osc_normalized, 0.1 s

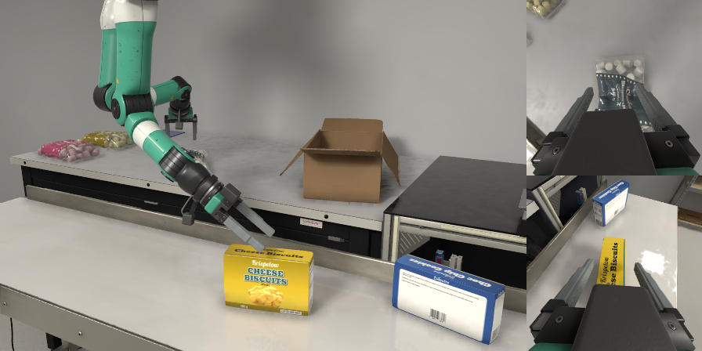R 197 -422 159, 65 -43 -62, -55 -84 0, 77. L 180 422 223, 10 62 -78, 99 -16 0, 80. Base. Camera -134 -1379 581, 32 91 -27, 94 -33 -1

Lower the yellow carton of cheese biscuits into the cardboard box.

[0.007, 0.000, -0.084, 0.000, 0.000, 0.000, -0.92, 0.000, 0.000, 0.000, 0.000, 0.000, 0.000, -1.00, 0.000, 0.000, 0.000]
